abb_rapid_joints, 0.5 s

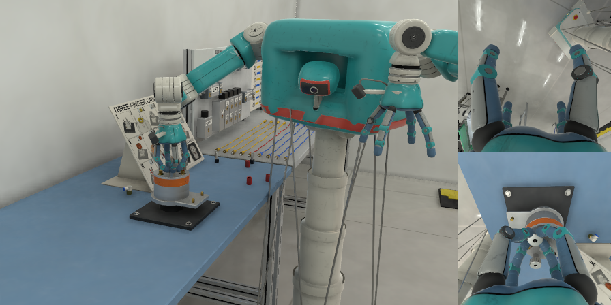R joints 47 32 -42 90 58 -104 162, 471 -194 145, -4 1 -100, -37 -93 0, 17, tips 0 -12 121, 12 0 121, 0 19 123, -17 0 123. L joints 38 82 -24 128 -86 101 -37, 338 367 304, 0 0 -100, 0 -100 0, 126, tips 0 73 123, 73 0 123, 0 -73 123, -73 0 123. Torso joints 552. Base. Camera 1255 792 536, -69 -68 -26, -71 71 3
T_ROB_R: MoveAbsJ [47.4,32.5,-41.6,90.1,58.1,-103.6,161.9], vmax, fine, tool0;
T_ROB_R: g_MoveTo 16.9;
T_ROB_R: Set_thumb [0.0,-11.8,120.9];
T_ROB_R: Set_index [12.2,0.0,121.3];
T_ROB_R: Set_middle [0.0,18.5,122.7];
T_ROB_R: Set_ring [-17.2,0.0,123.3];
T_ROB_L: MoveAbsJ [37.7,81.5,-24.1,127.5,-85.8,101.3,-37.0], vmax, fine, tool0;
T_ROB_L: g_MoveTo 126.1;
T_ROB_L: Set_thumb [0.0,72.7,123.1];
T_ROB_L: Set_index [72.8,0.0,123.1];
T_ROB_L: Set_middle [0.0,-72.8,123.1];
T_ROB_L: Set_ring [-72.8,0.0,123.1];
Set_torso [551.8];
Set_base [0.0,0.0,0.0];

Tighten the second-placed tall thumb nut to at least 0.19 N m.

T_ROB_R: MoveAbsJ [47.5,33.2,-42.1,90.9,58.5,-103.3,157.9], vmax, fine, tool0;
T_ROB_R: g_MoveTo 22.5;
T_ROB_R: Set_thumb [0.0,-15.3,121.4];
T_ROB_R: Set_index [15.7,0.0,121.9];
T_ROB_R: Set_middle [0.0,21.9,123.1];
T_ROB_R: Set_ring [-20.3,0.0,123.8];
T_ROB_L: MoveAbsJ [37.7,81.5,-24.1,127.6,-85.8,101.3,-36.9], vmax, fine, tool0;
Set_base [-0.1,0.0,0.0];
